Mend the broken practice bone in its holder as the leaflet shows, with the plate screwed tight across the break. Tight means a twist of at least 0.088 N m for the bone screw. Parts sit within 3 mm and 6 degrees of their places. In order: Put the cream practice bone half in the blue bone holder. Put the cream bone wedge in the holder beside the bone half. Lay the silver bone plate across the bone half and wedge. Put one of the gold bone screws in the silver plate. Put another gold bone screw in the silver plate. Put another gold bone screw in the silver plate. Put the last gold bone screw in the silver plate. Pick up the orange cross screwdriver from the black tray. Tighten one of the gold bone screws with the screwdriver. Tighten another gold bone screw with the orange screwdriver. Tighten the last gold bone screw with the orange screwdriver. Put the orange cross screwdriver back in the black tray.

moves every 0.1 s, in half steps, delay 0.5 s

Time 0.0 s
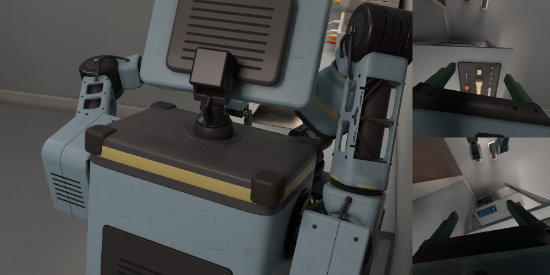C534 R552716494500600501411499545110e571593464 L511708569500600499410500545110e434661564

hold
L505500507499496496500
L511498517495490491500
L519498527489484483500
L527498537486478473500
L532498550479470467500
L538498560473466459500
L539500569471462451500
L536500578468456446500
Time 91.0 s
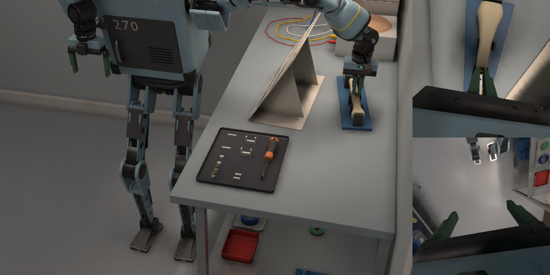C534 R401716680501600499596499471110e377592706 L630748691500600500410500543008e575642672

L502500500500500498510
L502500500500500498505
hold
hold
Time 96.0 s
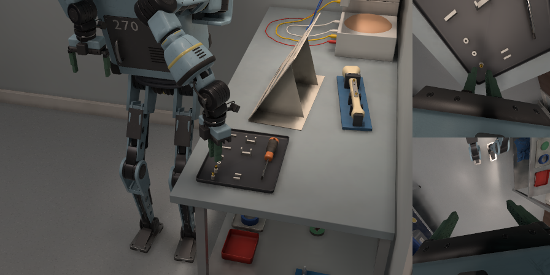C534 R401716681501600499596499471110e377592706 L504750601500600500551500414020e463644643

L500512502
L500508498
hold
L500502500
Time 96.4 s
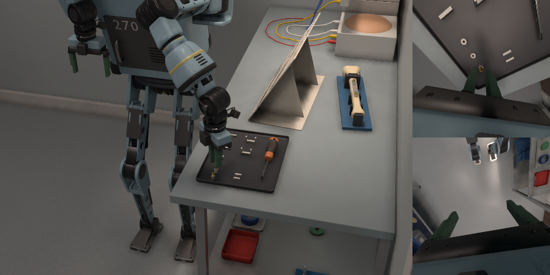C534 R401716680501600499596499471110e377592706 L504756601499600500551500414020e464649641

L500502502500500500480
hold
L500500500
hold
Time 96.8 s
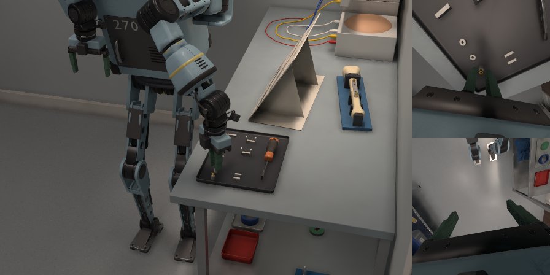C534 R401716680501600499596499471110e377592706 L504758601500600500551500414020e464650641

hold
hold
L500494500
L500486500
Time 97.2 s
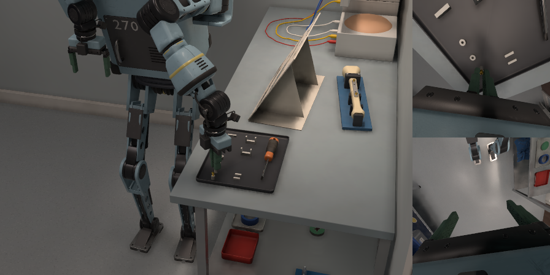C534 R401716680501600499596499471110e377592706 L504758601500600500551500414008e464650641

L500476500
L506468499500498500500
L531460500502486498500
L560458503502472500500
L588454503500460500500e548472483
L603454507500450500500e559474478
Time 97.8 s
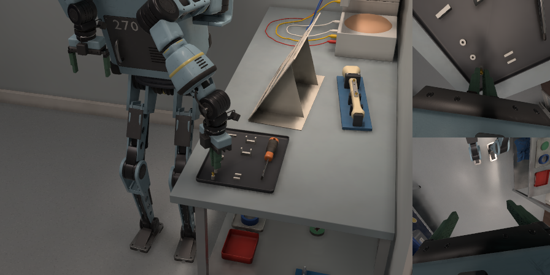C534 R401716680501600499596499471110e377592706 L504756601499600500551500414008e464648641

L611456513500446500500e559478480
L610462521500446500500e563486480
L610464523500446500500e568490481
L611468527500446500500e568494483
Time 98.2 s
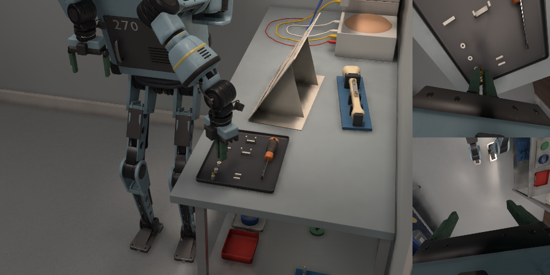C534 R401716681501600499596499471110e377592706 L513747601500600500563500422008e469643640

L610472534500448498500e571494486
L610476540500448498500
L606480545500446500500
L606484551500446500500
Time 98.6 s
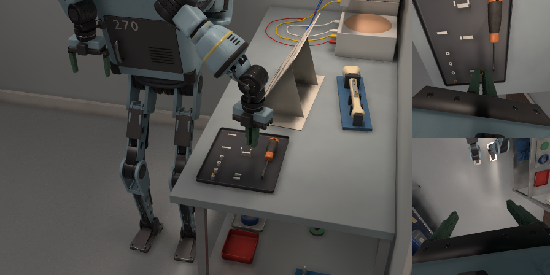C534 R401716680501600499596499471110e377592706 L538738605500600500589500454008e484639635

L604484555500446498500
L604486561500446498500
L596492567500448500500
L593494572500446500500e584506512
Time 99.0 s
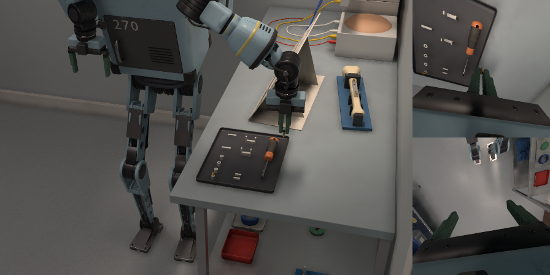C534 R401716680501600499596499471110e377592706 L562732613500600500600500494008e500639633

L589496579500446498500
L586498585500446498500
L578502589500448500500
L573506592500448500500
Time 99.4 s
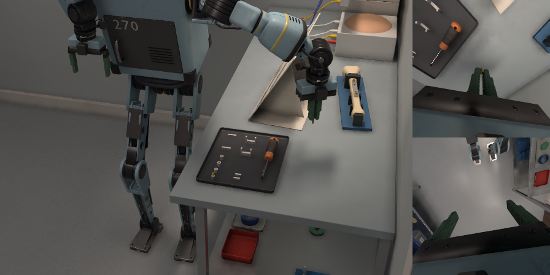C534 R401716680501600499596499471110e377592706 L585729626500600500594500535008e518641633

L568508597500446498500
L563510602500446498500
L555512605500446500500
L549514607500446500500
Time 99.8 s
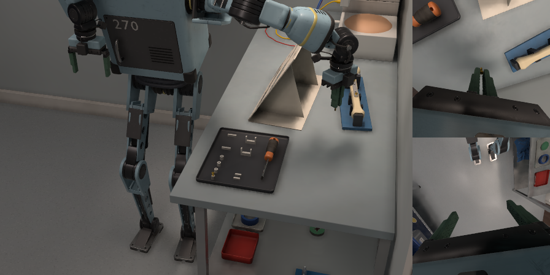C534 R401716680501600499596499471110e377592706 L605728644500600500571500570008e536644637

L544516610500446498500e569518550
L538516611500446498500e563514553
L531518610500448500500
L528518611502448500500
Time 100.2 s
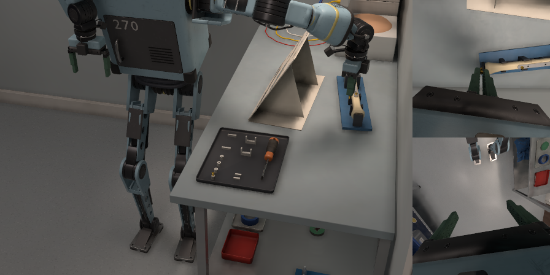C534 R401716680501600499596499471110e377592706 L619730666500600500537500593008e552649645

L519518600502456500500
L513518577500468498500
L506520544500482498500
L503522514
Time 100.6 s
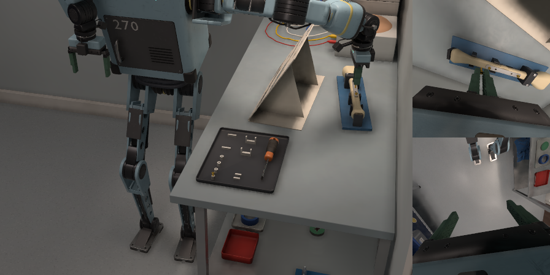C534 R401716680501600499596499471110e377592706 L628734691500600499496501600008e567653657

L500514498
L500504498
hold
L500500500
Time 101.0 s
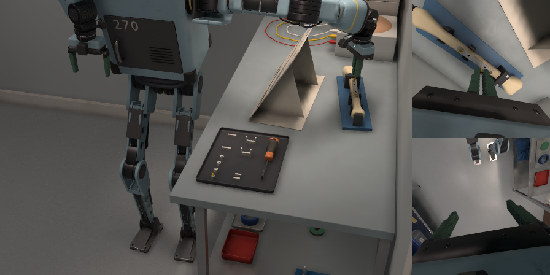C534 R401716681501600499596499471110e377592706 L632738711500600500466500594008e575657666

hold
L502504500
L502508500
L500512500
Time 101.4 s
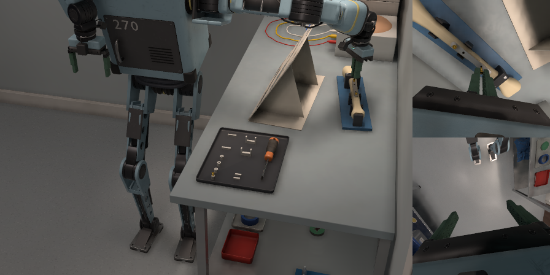C534 R401716681501600499596499471110e377592706 L632741711500600500465500594008e575657667

L500512500
L500510500
L500508500
L500508500
L500508500
